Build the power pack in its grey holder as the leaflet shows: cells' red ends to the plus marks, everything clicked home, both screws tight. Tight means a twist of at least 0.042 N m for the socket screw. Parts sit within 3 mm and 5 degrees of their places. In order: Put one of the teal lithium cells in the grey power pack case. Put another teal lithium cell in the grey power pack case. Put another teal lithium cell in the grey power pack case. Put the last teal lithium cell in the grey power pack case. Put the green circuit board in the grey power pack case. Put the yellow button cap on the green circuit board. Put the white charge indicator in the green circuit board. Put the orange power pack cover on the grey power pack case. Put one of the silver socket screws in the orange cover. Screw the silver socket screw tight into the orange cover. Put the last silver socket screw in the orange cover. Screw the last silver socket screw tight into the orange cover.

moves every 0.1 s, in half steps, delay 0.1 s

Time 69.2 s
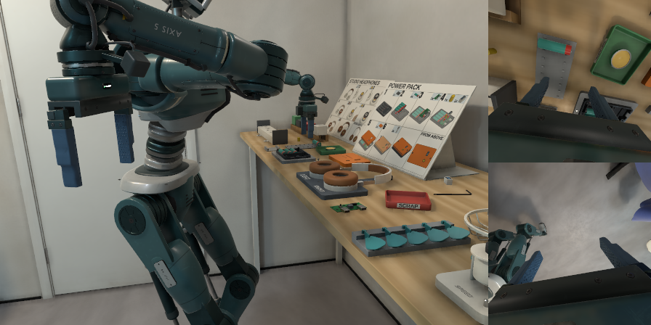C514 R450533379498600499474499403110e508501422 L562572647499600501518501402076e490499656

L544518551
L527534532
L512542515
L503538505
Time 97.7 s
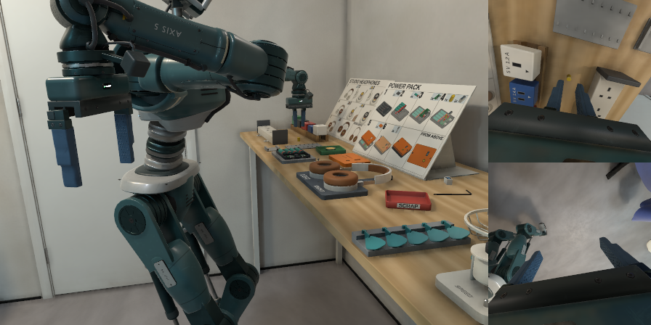C514 R450533379498600499474499403110e508501422 L558570688500600500402500481024e491498656

L499544504501500498500
L499532502
L500518500
hold
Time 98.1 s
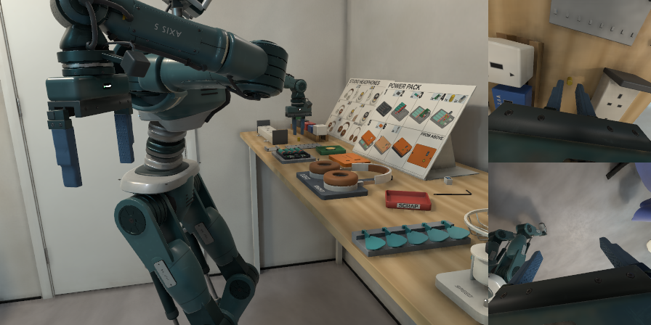C514 R450533379498600499474499403110e508501422 L558579689501600500402501481024e494500655

hold
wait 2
L500504500
L500510500
L500516500
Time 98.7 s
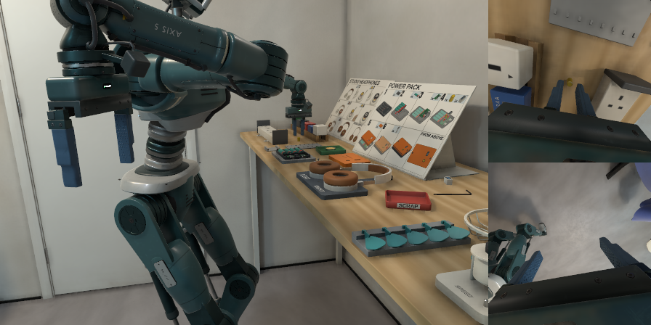C514 R450533379498600499474499403110e508501422 L558579688501600500402501481024e495500655

L500516500
L500514500
L500512500
L500508500
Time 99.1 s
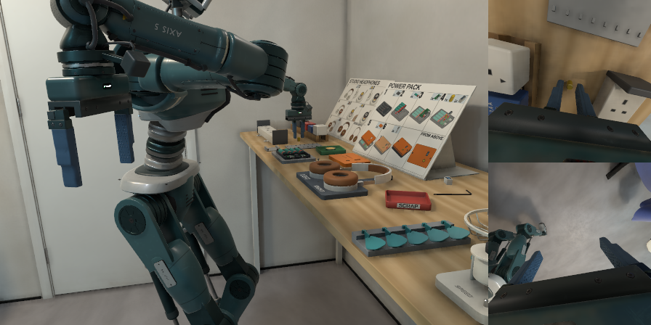C514 R450533379498600499474499403110e508501422 L558582688501600500402501481024e496500654

hold
hold
L500500500500500500476
hold
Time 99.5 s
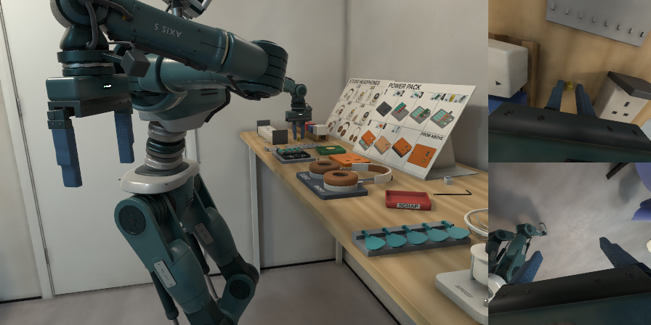C514 R450533379498600499474499403110e508501422 L558583688501600500402501481024e496500654

hold
hold
hold
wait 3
L500488500
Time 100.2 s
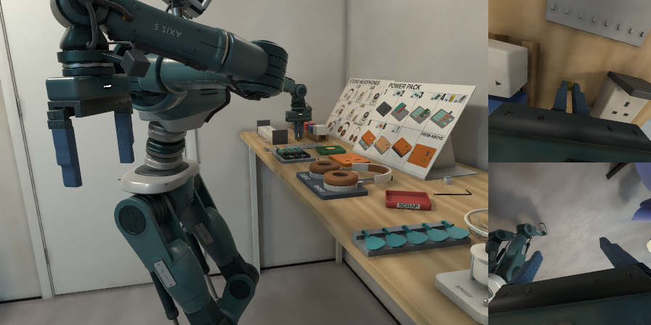C514 R450533379498600499474499403110e508501422 L558583688501600500402501481010e496500654

L500476500
L500460500
L500448500
L500434500e475496506
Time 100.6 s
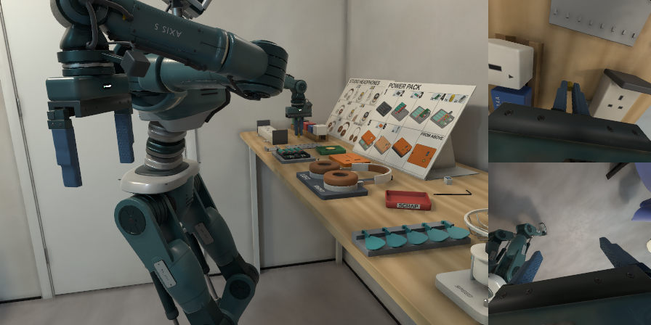C514 R450533379498600499474499403110e508501422 L558577688501600500402501482010e495500655

L498426493e472498508
L494436466
L491456438
L487478420
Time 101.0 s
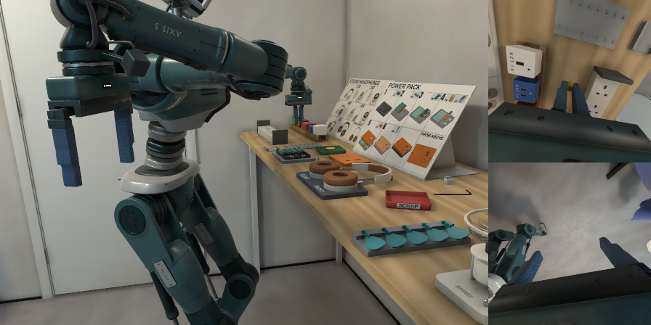C514 R450532379498600499474499403110e508501422 L558565686501600500402501481010e489498656

L486492411
L485500406
L485502406
L483502406
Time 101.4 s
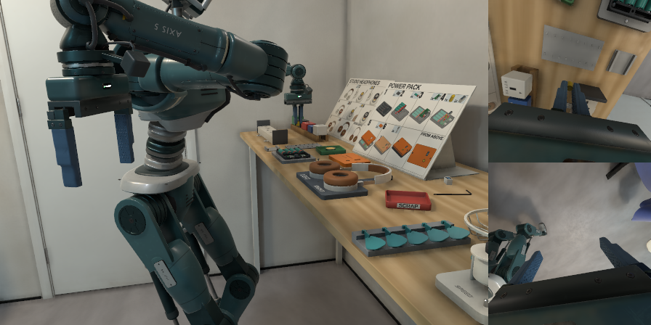C514 R450533379498600499474499403110e508501422 L555562666501600501402501481010e481496657

L483504406e485504501
L481506407
L480508409
L477510410
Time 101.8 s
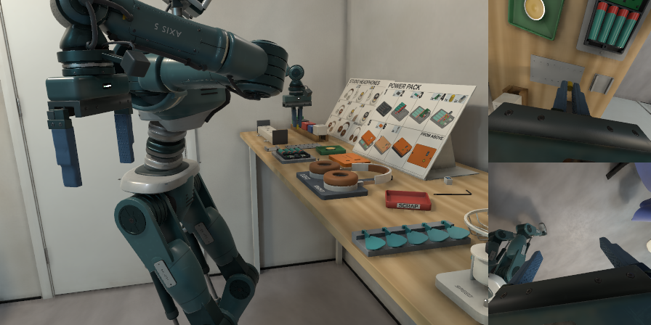C514 R450533379498600499474499403110e508501422 L551563647501600501402501481010e477496657

L475510411
L474512413
L474512413
L473512411
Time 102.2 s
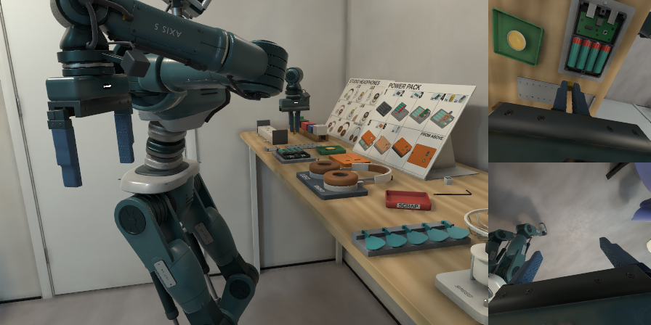C514 R450533379498600499474499403110e508501422 L547564631501600501402501481010e477495657

L475512411
L476512416e535512497
L478516421e536514499
R500500500 L483524437
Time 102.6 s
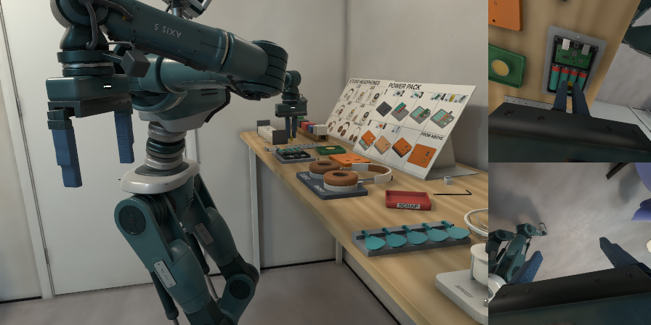C514 R450533379498600499474499403110e508501422 L541567610501600500402501481010e483496657

L491532453
L497532472
L501526485
L499514496
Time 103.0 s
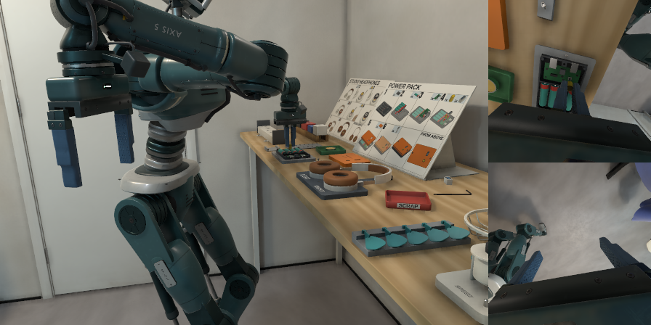C514 R450533379498600499474499403110e508501422 L539573601500600500402501481010e491498656

hold
L500500500
hold
hold
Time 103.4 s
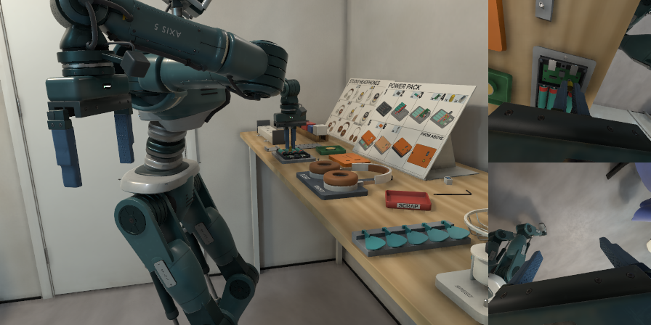C514 R450533379498600499474499403110e508501422 L539575601501600500402501481010e492499655

hold
L500504500
L500506500
L499508502
L499508502
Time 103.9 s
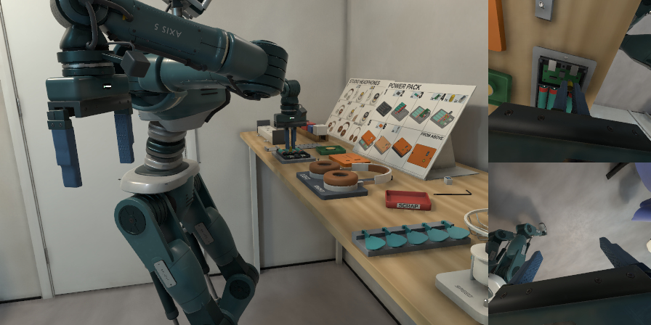C514 R450533379498600499474499403110e508501422 L539575601501600500402501481010e492499655

L499510502
L502510501
L502508501
L500506500
